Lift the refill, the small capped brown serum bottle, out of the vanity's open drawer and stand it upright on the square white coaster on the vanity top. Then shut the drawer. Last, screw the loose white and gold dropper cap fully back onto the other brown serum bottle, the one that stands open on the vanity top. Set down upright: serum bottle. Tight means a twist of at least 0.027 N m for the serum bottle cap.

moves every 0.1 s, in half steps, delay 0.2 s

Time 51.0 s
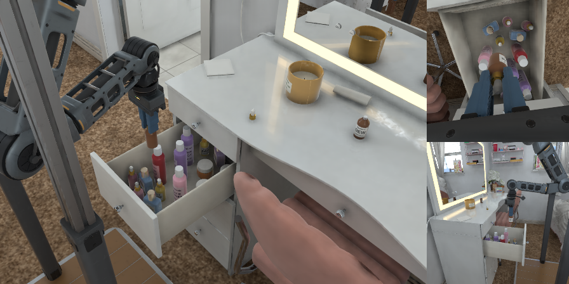C544 R460692462502600501430500572018e412641384

R502454571507500495500
R510456573505500494500
R516460573507500493500
R522464572508500494500
R527468572508500494500
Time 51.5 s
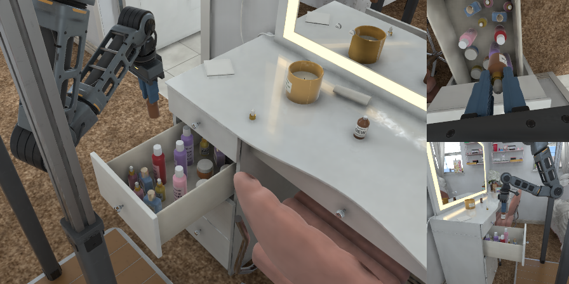C544 R461681480507600506430500572018e420651399

R533472569505500494500
R529480552
R522488533501500499500
R517492523e502508534
R516496522e484506542
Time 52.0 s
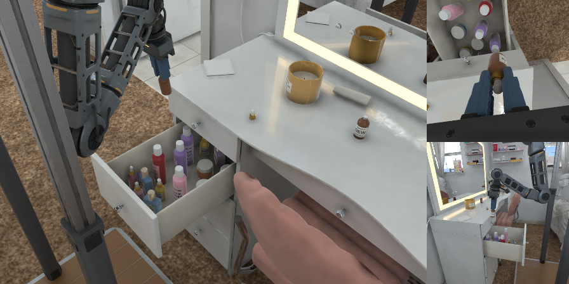C544 R468676496511599510430500572018e429657416

R517496520e470504549
R520494523e468500554
R523492525e472498558
R524494527e481500558
R524494527e489500555
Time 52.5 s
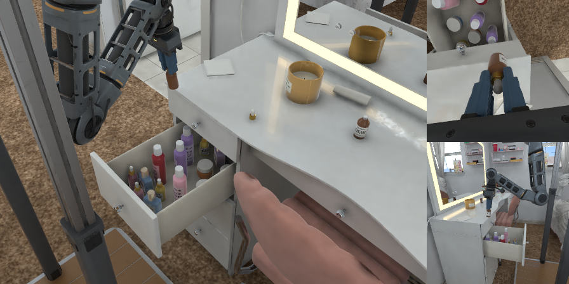C544 R473675502510599510430500572018e423658429

R526494528e495498554
R529492531e499498555
R530492532e502498555
R533492532e506496553
R532494533e507494552
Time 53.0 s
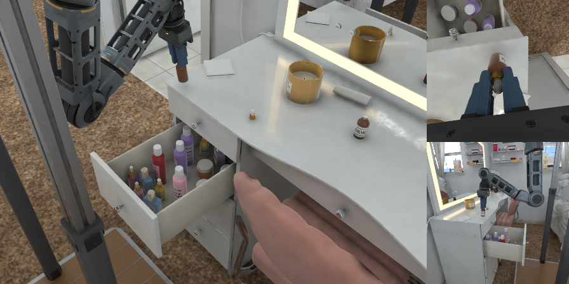C544 R480674510510599510430500572018e423658443

R532496533e510494555
R531496535500500500500e513494554
R531496535499500501500e513490557
R533498535499500504500e507484568
R533500535498500506500e495476581
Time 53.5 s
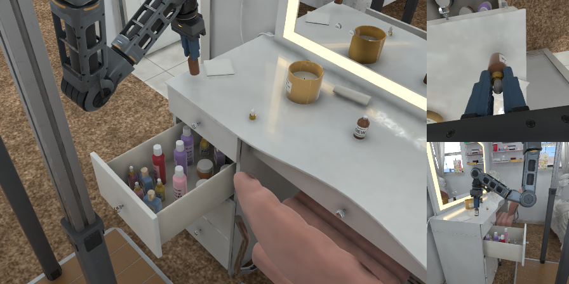C544 R488674520510599509430501571018e426656457

R536500537496500504500e489466594
R539498540495502506500e488454607
R542498540495502506500e494446609
R538498539495500506500e502446598
R532498533495500503500e506450580
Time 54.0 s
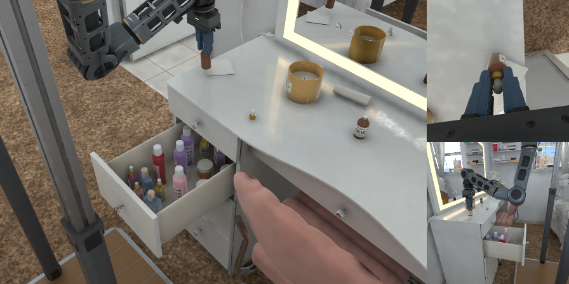C544 R498675530504600504431500572018e425647482

R527498527496500502500e506454566
R521498521497500503500e505460555
R515498516e505468542
R511498512499500501500e503476530
R506496508e501480523
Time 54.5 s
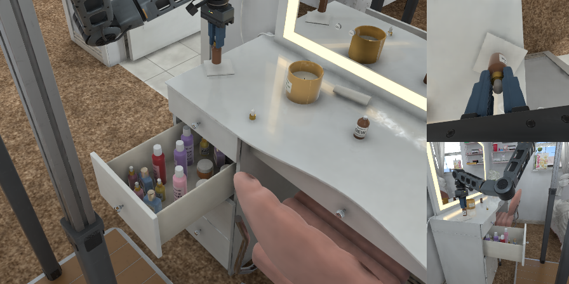C544 R506676537500600500430500572018e426636499

R503496505e500484516
R501496501e498492509
hold
hold
hold
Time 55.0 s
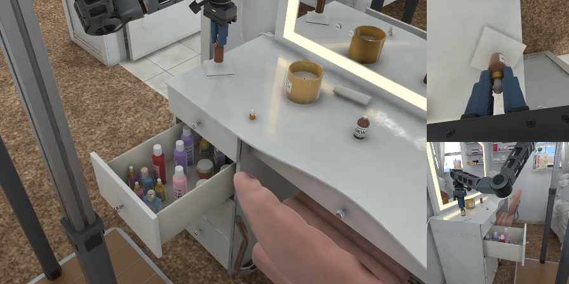C544 R507676539500600500430500572018e426633502

hold
hold
hold
R500496497
hold
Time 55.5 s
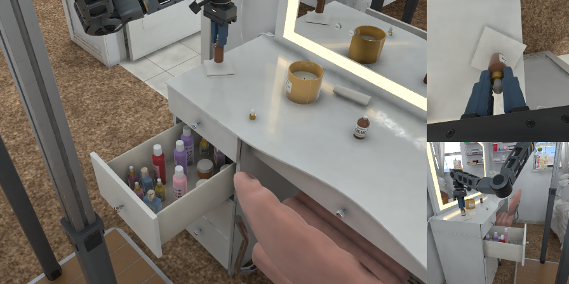C544 R507676539500600500430500572018e426633502

hold
R500498497
R500502497e496494504
R498504496e492490509
R499506499e492488512
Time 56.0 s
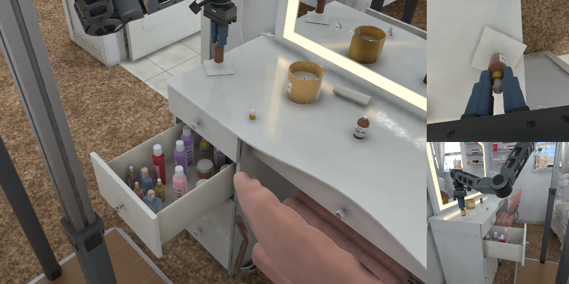C544 R507676538500600500430500572018e426632502

R499506499e494490510
R499508499
R500508497
R500508497
R501506499
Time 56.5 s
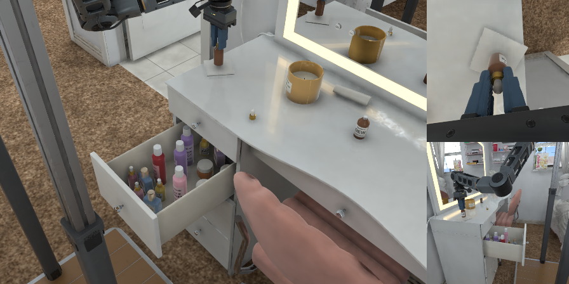C544 R507679538500600500430500572018e424631504

R501504499
R500504497
hold
R500500497
R500500497
